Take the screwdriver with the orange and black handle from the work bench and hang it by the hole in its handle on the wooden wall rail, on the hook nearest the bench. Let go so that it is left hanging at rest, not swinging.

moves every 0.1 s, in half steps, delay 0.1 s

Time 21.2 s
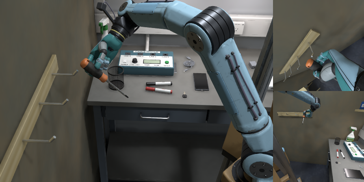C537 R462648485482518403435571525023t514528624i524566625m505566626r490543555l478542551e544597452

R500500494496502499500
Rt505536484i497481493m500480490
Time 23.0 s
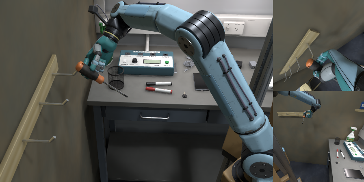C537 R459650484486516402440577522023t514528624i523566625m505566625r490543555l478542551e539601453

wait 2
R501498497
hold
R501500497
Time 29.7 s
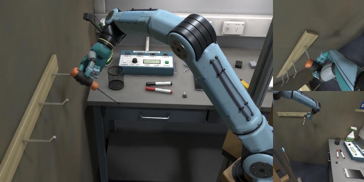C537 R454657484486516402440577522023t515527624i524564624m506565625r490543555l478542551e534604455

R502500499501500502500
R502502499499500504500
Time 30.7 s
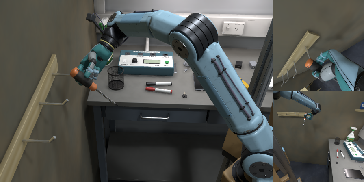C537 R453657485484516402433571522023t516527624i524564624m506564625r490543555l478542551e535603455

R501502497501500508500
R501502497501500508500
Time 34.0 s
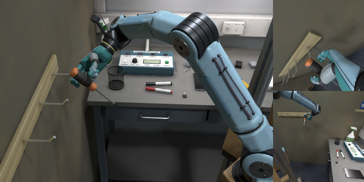C537 R453658485483514402426563522062t515509624i524587625m506584625r490540562l478539556e536603456

Ri500499500r500500502l500500502
Rr500500502
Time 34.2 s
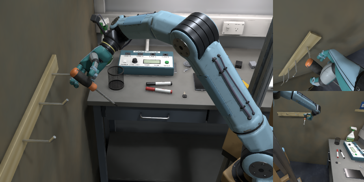C537 R453658485483514402426563522068t515505624i524589625m506588625r490540564l478539558e536603456

Rr500500502l501500501
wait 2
R503500501t500499500i500501500m500501500
R501502504t500496500i500504500m500505500
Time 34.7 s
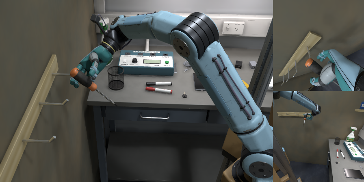C537 R453658485483514402426563522067t515505624i524588625m506588625r490540566l479539559e536603456

R502502512t500492500i500508500m500508500
R503498520t500490500i500509500m500511500
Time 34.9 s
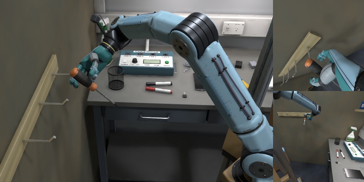C537 R453658485483514402426563522072t515503624i524591625m506590625r490540566l479539559e536603456

R506496530t500491500i500509500m500509500
R507494538
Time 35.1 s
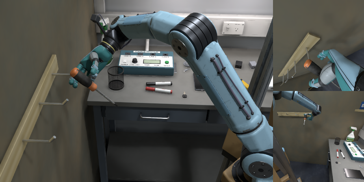C537 R453658486483514402426563522082t515498624i524596625m506595625r490540566l479539559e535604457

R513492546
R515492552
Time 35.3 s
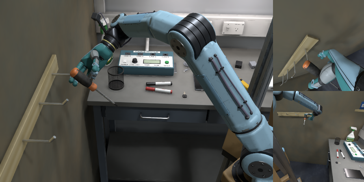C537 R453658490483514402426563522093t515493624i524601625m506601625r490540566l479539559e535605459

R520492555
R524492555
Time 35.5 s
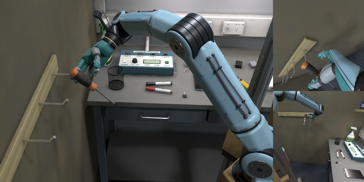C537 R454658494483514402426563522093t515493624i524601625m506601625r490540566l479539559e534606461

R531490555
R536488553
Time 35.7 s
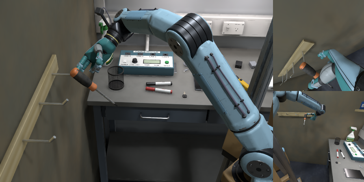C537 R456657499483514402426563522093t515493624i524601625m506601625r490540566l479539559e534608464

R543488548
R549486542
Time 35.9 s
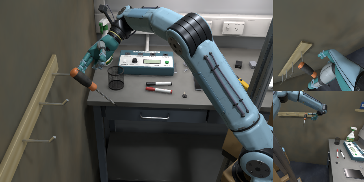C537 R459656503483514402426563522093t515493624i524601625m506601625r490540566l479539559e534608467

R551488535
R551486528
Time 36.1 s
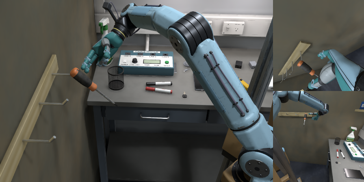C537 R462655507483514402426563522093t515493624i524601625m506601625r490540566l479539559e535609469

R549488523
R542488517
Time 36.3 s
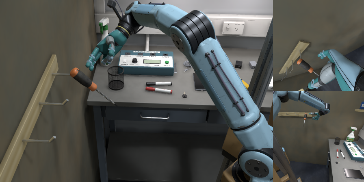C537 R466655509483514402426563522093t515493624i524601625m506601625r490540566l479539559e537608470

R532490512
R522492509
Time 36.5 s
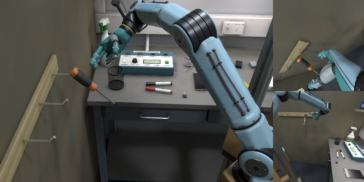C537 R469654510483514402426563522093t515493624i524601625m506601625r490540566l479539559e538607470

R514496503
hold
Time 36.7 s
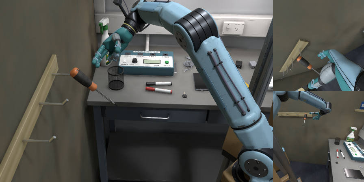C537 R471653511483514402426563522093t515493624i524601625m506601625r490540566l479539559e539607471

hold
hold
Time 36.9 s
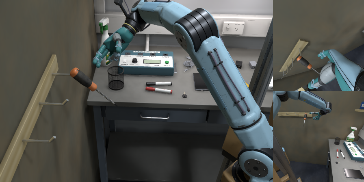C537 R471653511483514402426563522093t515493624i524601625m506601625r490540566l479539559e539607471

hold
hold
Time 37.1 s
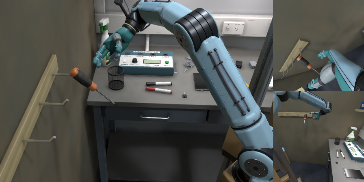C537 R471653511483514402426563522093t515493624i524601625m506601625r490540566l479539559e539607471

hold
hold
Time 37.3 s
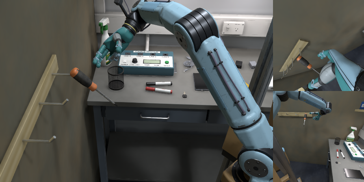C537 R471653511483514402426563522093t515493624i524601625m506601625r490540566l479539559e539607471

hold
hold
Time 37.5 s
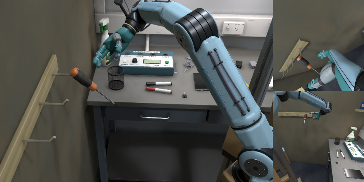C537 R471653511483514402426563522093t515493624i524601625m506601625r490540566l479539559e539607471

done
